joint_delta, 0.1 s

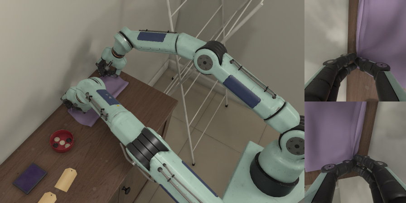R joints 1 68 -6 45 -33 53 -13, 889 -276 31, 37 -2 -93, 93 6 37, 0, tips 0 -6 175, 15 4 178, -15 0 175. L joints -14 77 6 44 -48 42 27, 895 -40 32, 50 -16 -85, -86 -10 -49, 0, tips 0 9 176, 15 -5 178, -15 -5 178. Torso joints 480. Camera 287 585 1182, 23 -57 -79, -86 -50 11

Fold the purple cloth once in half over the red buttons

R500510501473498519489500t500489499i500512499m500514502 L500506503481501513487500t500508499i500488499m500488499
